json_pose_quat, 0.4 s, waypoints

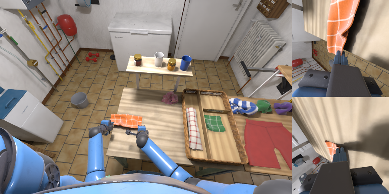R 449 83 35, 62 18 -76, -78 0 -63, 2. L 466 302 35, 63 -7 -78, -78 0 -63, 2. Base. Head 6 54. Camera 103 7 917, 58 6 -81, 10 -99 0
{"right": {"position": [0.449, 0.083, 0.035], "rotation": [0.295, -0.685, 0.642, -0.177], "gripper": 0.002}, "left": {"position": [0.466, 0.302, 0.035], "rotation": [0.212, -0.659, 0.674, -0.258], "gripper": 0.002}, "base": [0.000, 0.000, 0.000], "head": [0.100, 0.946]}

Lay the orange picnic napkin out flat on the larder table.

{"right": {"position": [0.438, 0.084, 0.028], "gripper": 0.003}, "left": {"position": [0.454, 0.302, 0.030], "rotation": [0.212, -0.659, 0.674, -0.257], "gripper": 0.003}}
